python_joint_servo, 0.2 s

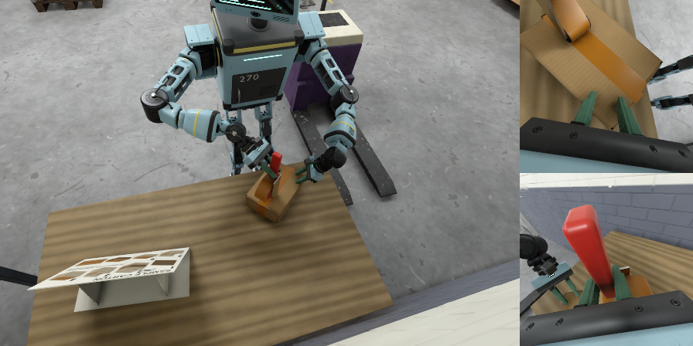R joints 104 44 -94 105 45 -32 45, 609 -97 313, 70 54 -47, 63 -77 6, 22. L joints 85 18 -81 56 108 -74 -80, 554 56 120, -19 -54 -82, -94 34 0, 35. Torso joints 485. Base. Camera 1065 -351 1115, -49 21 -84, 30 95 5
right.servo_j([1.809, 0.769, -1.649, 1.835, 0.786, -0.563, 0.792])
right.gripper.move(0.022)
left.servo_j([1.491, 0.322, -1.409, 0.980, 1.877, -1.283, -1.400])
left.gripper.move(0.035)
torso.move(0.485)
base.move(0.000, 0.000, 0.000)

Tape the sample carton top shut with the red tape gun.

right.servo_j([1.789, 0.742, -1.632, 1.882, 0.682, -0.646, 0.841])
right.gripper.move(0.000)
left.servo_j([1.483, 0.313, -1.416, 0.965, 1.869, -1.276, -1.403])
left.gripper.move(0.036)
